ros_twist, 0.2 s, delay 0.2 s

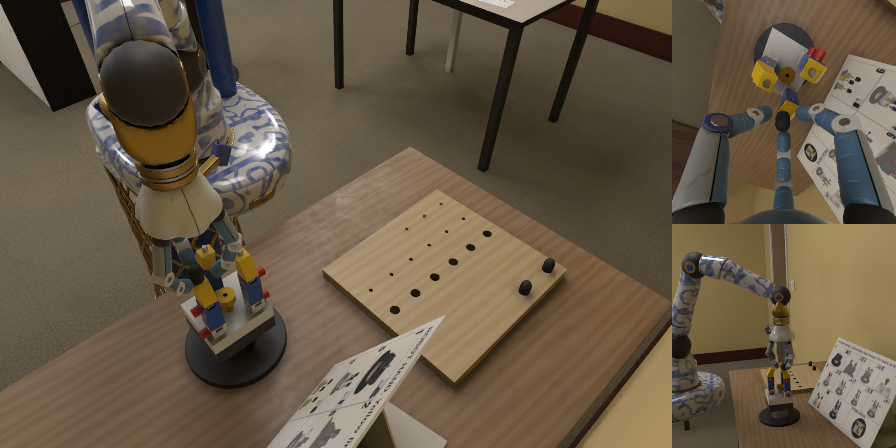R 451 -194 225, -1 -3 -100, 100 -6 -1, 31, tips 0 -24 146, 20 12 146, -21 12 146. Base. Camera 873 -322 704, -54 45 -71, 66 75 -2

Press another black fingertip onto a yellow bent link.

twist: {linear: {x: 0.023, y: 0.035, z: 0.097}, angular: {x: 0.02, y: -0.04, z: -0.09}}
gripper: {position: 0.027}
thumb: {thumb_x: 0.000, thumb_y: 0.006, thumb_z: -0.001}
index: {index_x: -0.004, index_y: -0.002, index_z: 0.000}
middle: {middle_x: 0.005, middle_y: -0.001, middle_z: 0.004}
cmd_vel: {linear: {x: 0.000, y: 0.000}, angular: {z: 0.00}}
